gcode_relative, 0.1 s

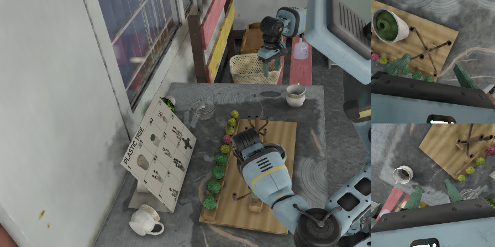R 450 -326 271, 0 0 -100, 61 79 0, 56. L 443 245 222, -8 -21 -97, -11 97 -20, 110. Base. Camera 315 1057 1164, 30 -71 -63, -95 -27 -14

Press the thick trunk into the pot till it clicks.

T2 G91 G1 X1.7 Y-7.9 Z-0.3 A1.8 B-0.5 C-0.7 S110.0
